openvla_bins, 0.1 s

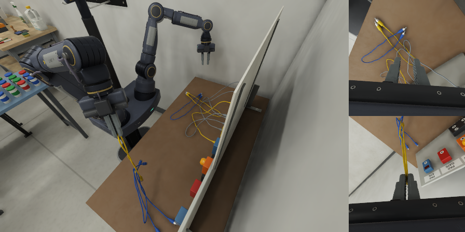R -169 48 466, 18 88 43, 95 -27 16, 3. L 214 -370 1087, 7 85 53, 100 -6 -3, 25. Base. Camera 1652, -6 -65 -76

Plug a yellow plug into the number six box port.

129 139 140 128 128 128 0 128 128 128 128 128 128 57 128 128 128
